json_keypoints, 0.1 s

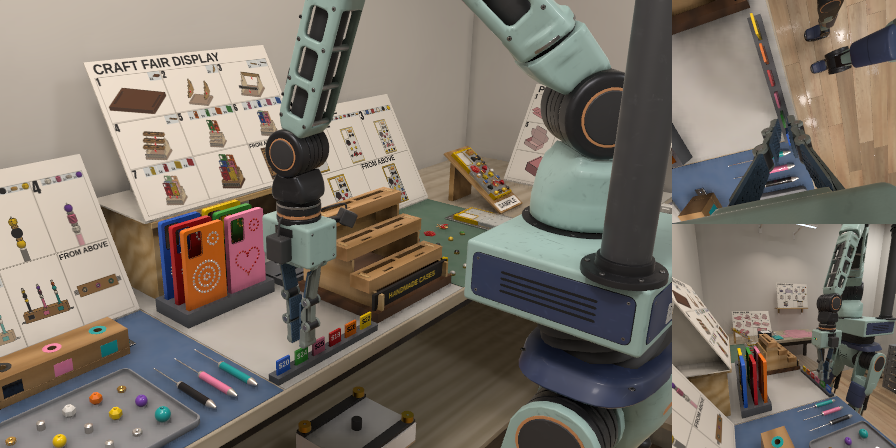R 350 207 65, 0 0 -100, -100 0 0, 14. Base. Camera -320 854 575, 64 -69 -34, -73 -68 0
{"arm": {"points": [349.5, 207.1, 185.3, 366.8, 206.5, 65.4, 333.2, 206.6, 65.3]}, "base": [0.0, 0.0, 0.000]}

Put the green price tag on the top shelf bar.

{"arm": {"points": [348.7, 205.0, 176.3, 367.5, 205.8, 56.6, 333.8, 205.8, 56.1]}, "base": [0.0, -0.2, 0.000]}
